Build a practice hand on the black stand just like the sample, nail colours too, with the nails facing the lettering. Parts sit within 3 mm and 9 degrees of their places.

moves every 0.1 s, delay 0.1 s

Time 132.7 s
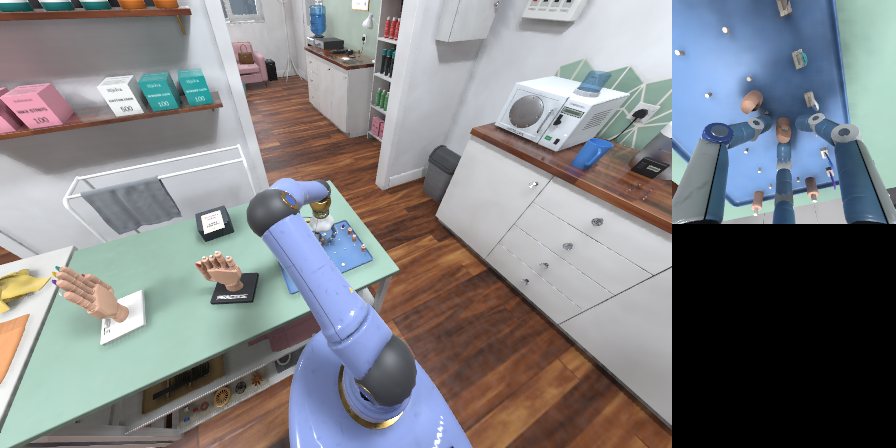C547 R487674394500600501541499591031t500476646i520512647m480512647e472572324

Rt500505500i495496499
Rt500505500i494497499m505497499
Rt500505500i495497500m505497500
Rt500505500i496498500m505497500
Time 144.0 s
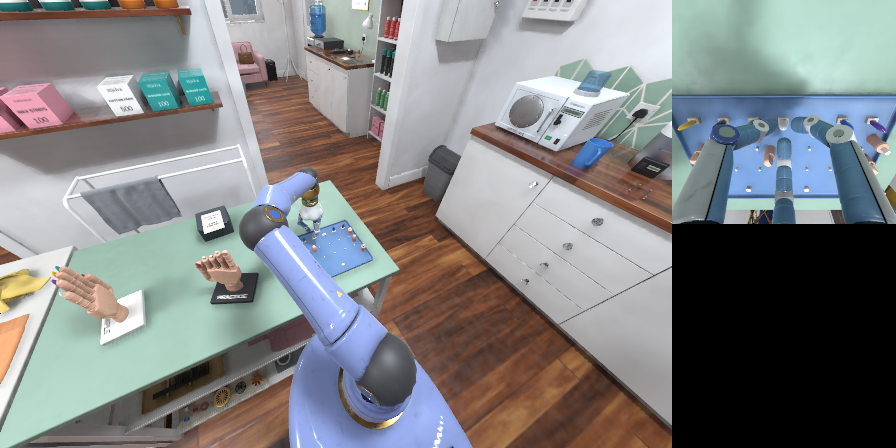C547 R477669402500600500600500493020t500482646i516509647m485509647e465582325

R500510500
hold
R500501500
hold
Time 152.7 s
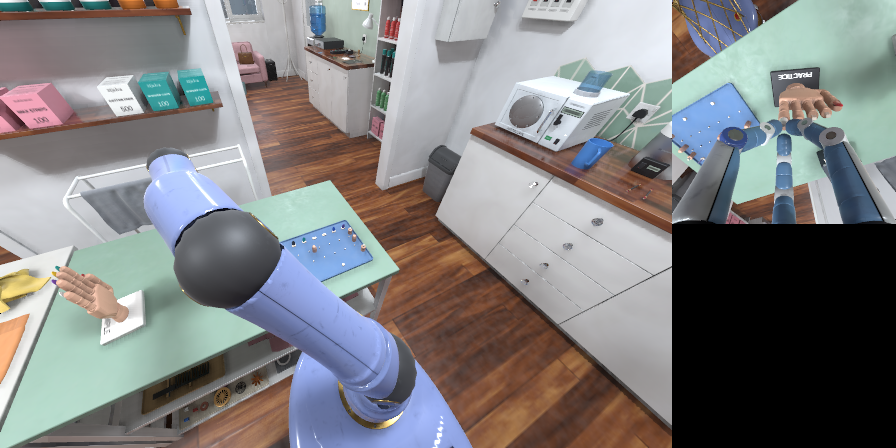C547 R423618343500600500414500552007t500489647i510505647m490506646e476545282

R528484521500490500500t500492500i507504500m493504500
R536494528500483500500t500488500i510506500m490506500
R540507530500475500500
R541517530500468499500e511497515
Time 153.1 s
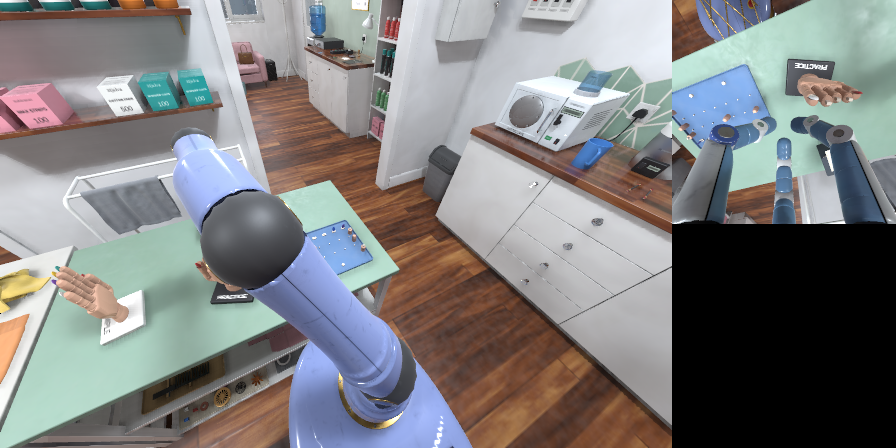C547 R434615352499600500407499536024t500479647i517510646m483510646e481542285

R538525528500465499500e507500515
R536529527500464500500e506501517
R535532525500464500500
R534533525501464500500
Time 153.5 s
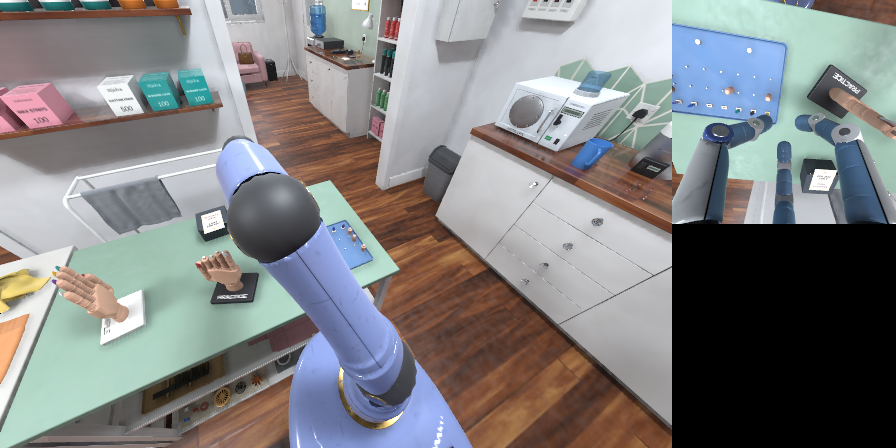C547 R452627365500600499402500480031t500476647i520511647m480512646e485542294

R533534524501464500500
R533535524501464500500
R532536524501464500500
R532537522500465500500
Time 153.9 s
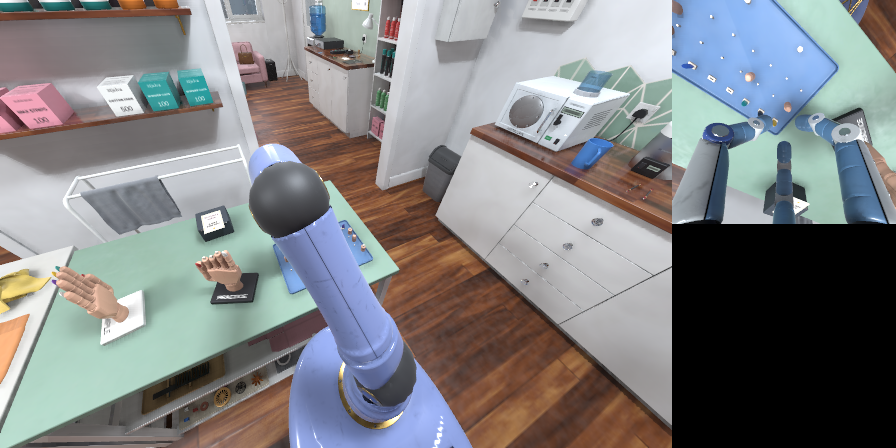C547 R464640374500600500421500439031t500476647i520512647m480512646e487544302

R531537521500470500500e502513527
R529539521501477500500
R523536517501486500500
R517531511501493500500
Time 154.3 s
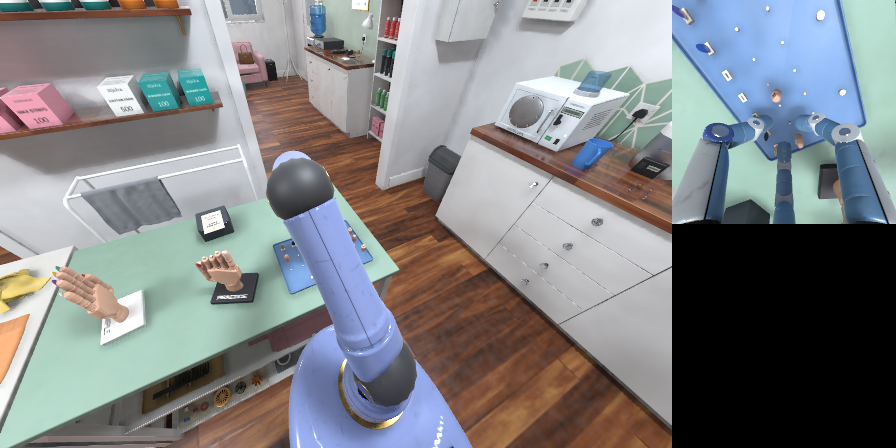C547 R476656383500600499450499413031t500476647i520512647m480512646e488550314

R509523505
R503515501
R501507500
hold
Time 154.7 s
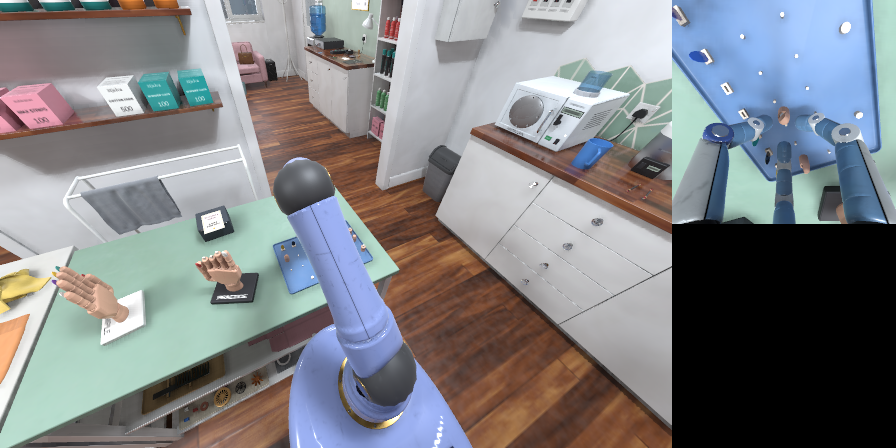C547 R479665385500600500454500411031t500476647i520512647m480512646e488554320

R500500500
hold
hold
hold
R500505500
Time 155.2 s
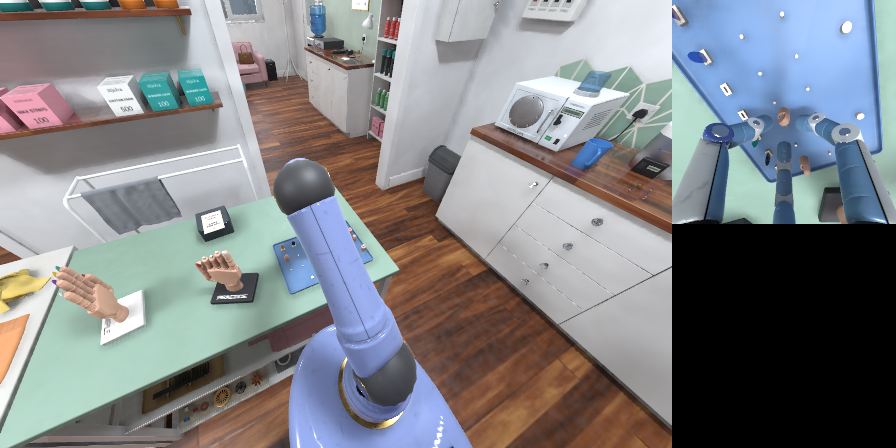C547 R479665385500600500454500411031t500476647i520512647m480512646e488554320

R499510500
R499516500
R499518499
R499516500
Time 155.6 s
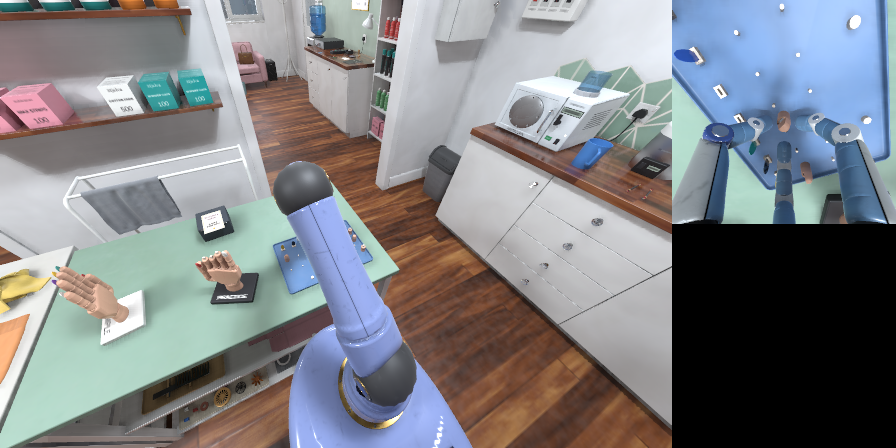C547 R479670385500600500454500411031t500476647i520512647m480512646e487556322

R499512500
R500506500
hold
hold
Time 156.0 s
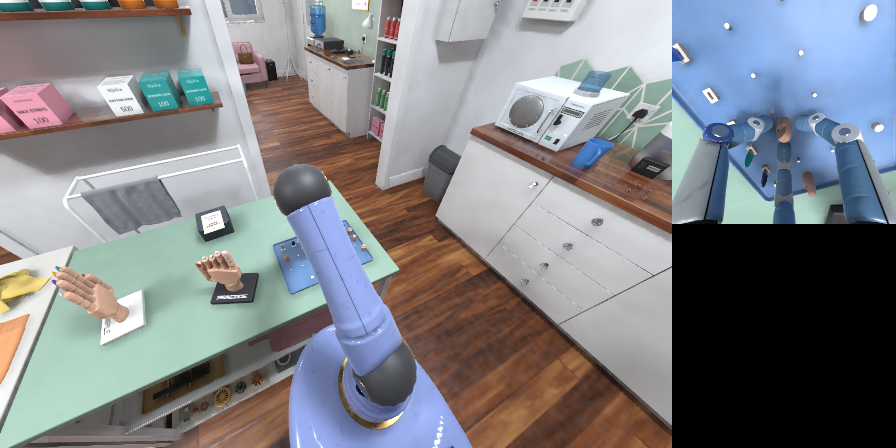C547 R479675385500600500454500411031t500476647i520512647m480512646e487558324

R500500500t500503500i498499500m502498500
Rt500506500i496498500m504497500
Ri496498500
Rt500506500i496498500m504498500
Rt500505500i496497500m504498500
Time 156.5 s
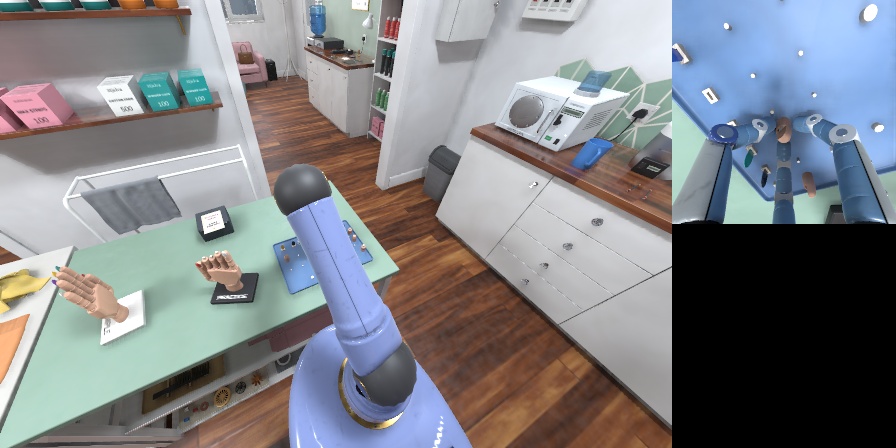C547 R479675385500600500454500411022t500482647i517510647m483510647e487558324

Rt500506500i496497500m504498500
Rt500506500i495497500m504498500
Rt500502499i497499499m502499499
Rt500505497i493496496m507496496
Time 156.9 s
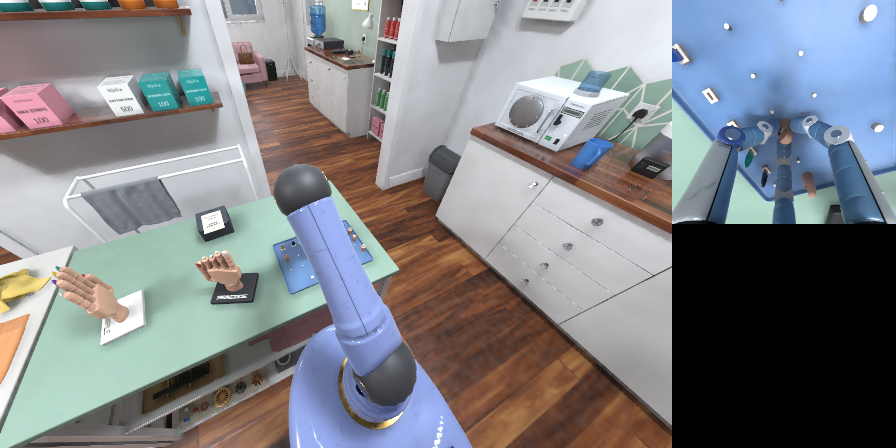C547 R479675385500600500454500411015t500486648i514508647m486508647e487558324

Rt500508495i489494494m511494494
R500499500t500509495i489494493m511493493
R500494500m511493494
R501488500
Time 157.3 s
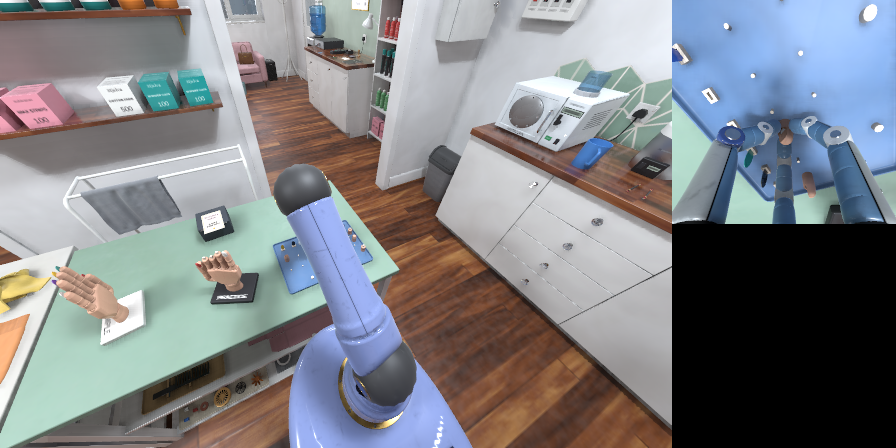C547 R479674385500600500454500411013t500487646i513508646m487508646e487558323

R501481500
R500477501e501492490
R500481500
R500486500
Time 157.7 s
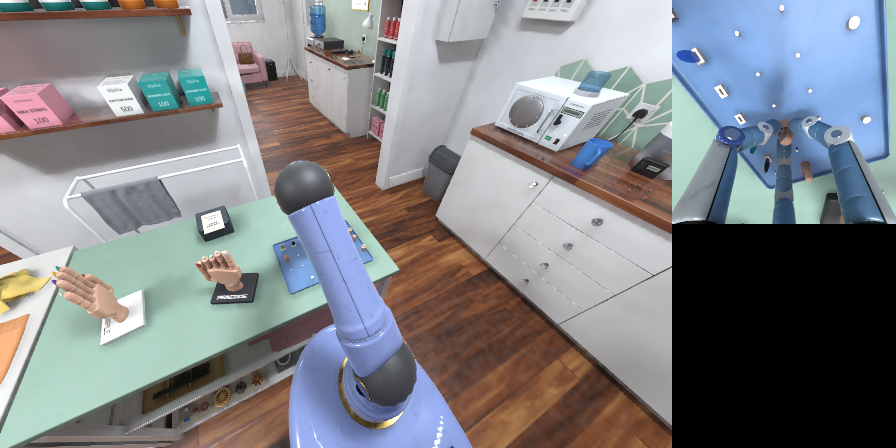C547 R479668385500600500453500412013t500487646i513508646m487508646e488555321

hold
R500497501
hold
hold
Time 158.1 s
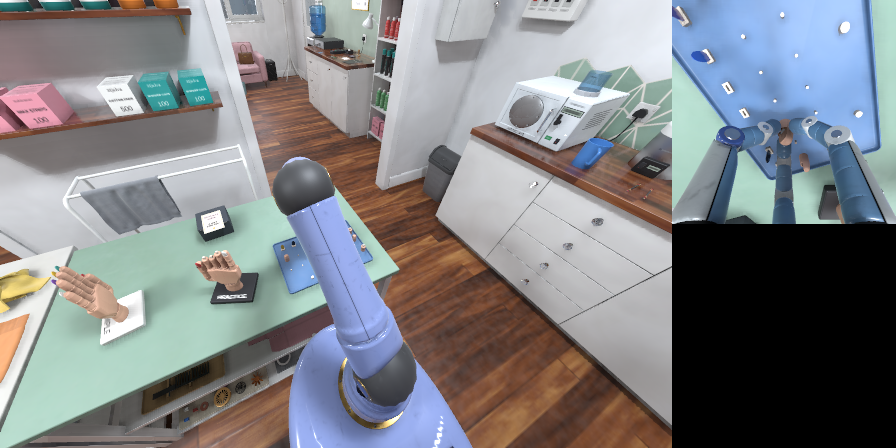C547 R479664385500600500453500411013t500487646i513508646m487508646e488554319

R496496497
R491492494
R485485490500504500500
R479479486500509500500
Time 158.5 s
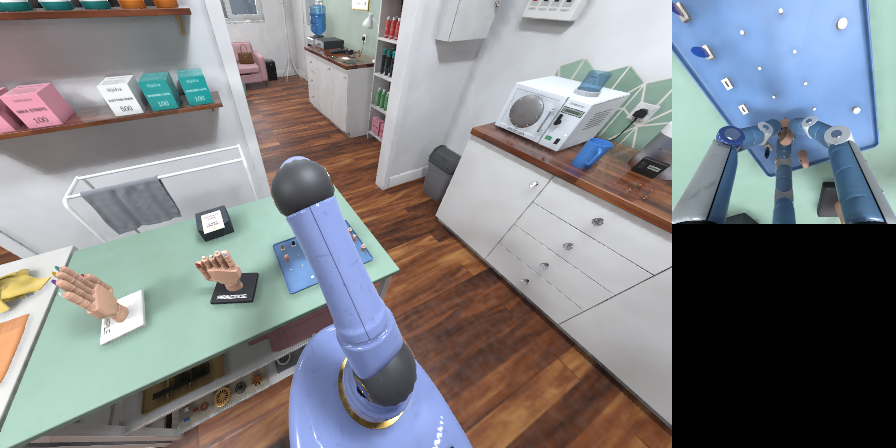C547 R477662383500600500453500412013t500487646i513508646m487508646e488552316

R474474483500518500500
R473472482500527499500
R475474483500532499500
R477477484500534500500e489495478
